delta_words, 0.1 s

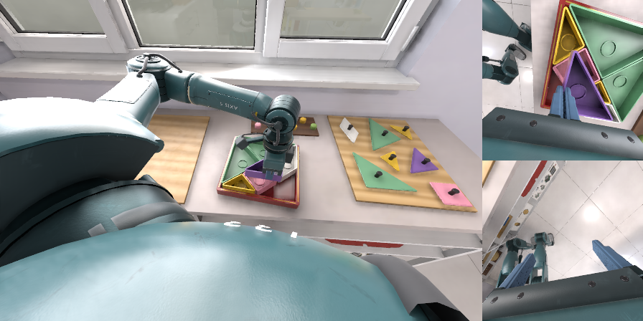R 461 215 -127, 0 100 0, 77 0 -64, 110. L 84 421 301, 0 100 0, 19 0 98, 2. Base. Head 40 50. Camera 524, 0 77 64, 100 0 0

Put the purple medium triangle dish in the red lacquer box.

R right 0 L right 25 down 3 near 21 tipaway 0 close 2
